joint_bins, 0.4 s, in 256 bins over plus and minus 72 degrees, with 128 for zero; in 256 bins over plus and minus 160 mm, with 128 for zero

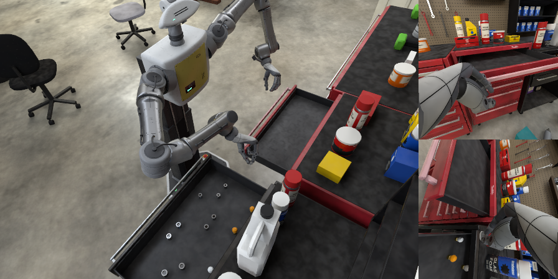R joints 73 63 -75 131 -144 68 -149, 549 -158 245, 45 -36 -82, 61 79 -1, 0, tips 17 41 135, 17 61 135, 7 48 69, -11 45 62. L joints 57 108 -119 117 -117 -29 -132, 344 401 162, 14 -55 -82, -98 0 -17, 14, tips 16 -36 134, 25 -65 135, 6 -65 135, -11 -66 131. Torso joints 901. Camera 882 -773 1250, -43 47 -77, 80 60 -8

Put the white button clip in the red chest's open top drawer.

130 110 126 117 126 124 121 0 128 128 128 128 128 128 128 128 128 128 128 128 117 111 127 115 141 116 115 34 128 128 128 128 128 128 128 128 128 128 128 128 128
